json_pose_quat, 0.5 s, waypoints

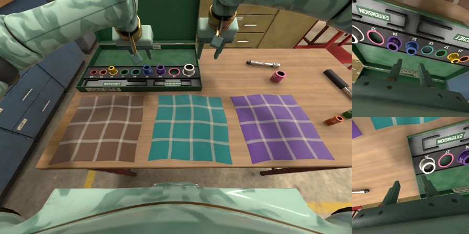R 617 -123 110, 26 0 -96, -1 100 0, 56. L 619 127 108, 48 1 -88, -1 100 0, 43. Base. Head 0 60. Camera 187 0 383, 50 0 -87, 0 -100 0
{"right": {"position": [0.617, -0.123, 0.110], "rotation": [0.133, -0.004, 0.991, 0.001], "gripper": 0.056}, "left": {"position": [0.619, 0.127, 0.108], "rotation": [0.246, -0.007, 0.969, 0.003], "gripper": 0.043}, "base": [0.000, 0.000, 0.000], "head": [-0.001, 1.051]}

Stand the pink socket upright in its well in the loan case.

{"right": {"position": [0.607, -0.234, 0.118], "rotation": [0.131, 0.001, 0.991, 0.000]}, "left": {"position": [0.570, 0.141, 0.134], "rotation": [0.204, -0.006, 0.979, 0.002], "gripper": 0.048}, "base": [0.000, 0.001, 0.000]}
